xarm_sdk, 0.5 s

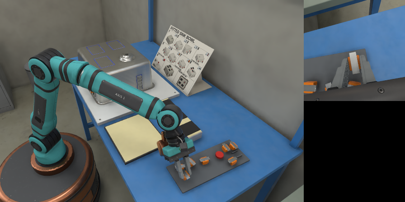R 312 -838 43, -16 -54 -83, -96 28 0, 23. Base. Camera -126 -1105 794, 55 56 -63, 71 -70 0
arm.set_servo_cartesian([311.6, -838.0, 43.0, 179.9, -33.9, -105.9])
arm.set_gripper_position(178)
base.move(0.0, 0.0, 0.0)

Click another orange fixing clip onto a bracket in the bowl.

arm.set_servo_cartesian([310.1, -799.2, 74.5, 179.7, -32.7, -109.8])
arm.set_gripper_position(3)
base.move(0.1, 0.1, 0.0)
